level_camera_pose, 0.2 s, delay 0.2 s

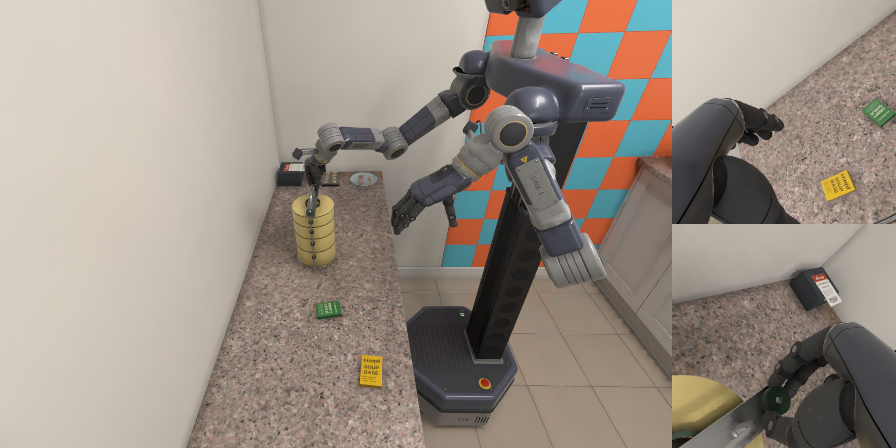R -94 615 1098, 0 100 0, -47 0 88, 18, tips 15 29 124, 24 62 125, 7 62 125, -10 40 64, -21 39 58. L 173 437 605, 0 100 0, 100 0 -3, 96, tips 15 12 123, 21 -106 124, 4 -106 125, -13 -107 122, -28 -104 102. Base. Camera 872, -2 58 81, 100 3 0
R477654524500600500453500588018t500500500i500500500m500500500r500500500l500500500 L543609401500600500600500497096t500500500i500500500m500500500r500500500l500500500 B500500500

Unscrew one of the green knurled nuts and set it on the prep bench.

R477654525500600500438500578003t502515496i499490497m499493498r500500495l501500496
